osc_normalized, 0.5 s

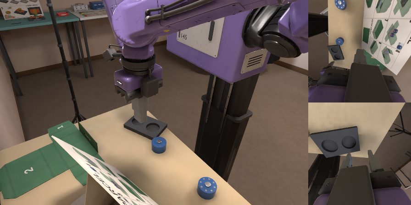R 294 -149 105, -9 -24 -97, 50 -85 17, 50. L 420 145 283, 0 0 -100, 99 15 0, 0. Base. Camera 601 490 589, -44 -69 -57, -85 53 1

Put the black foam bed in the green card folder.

[-0.107, 0.268, -0.150, 0.272, -0.104, -0.072, -0.06, 0.000, 0.000, 0.000, 0.000, 0.000, 0.000, 0.99, 0.000, 0.000, 0.000]
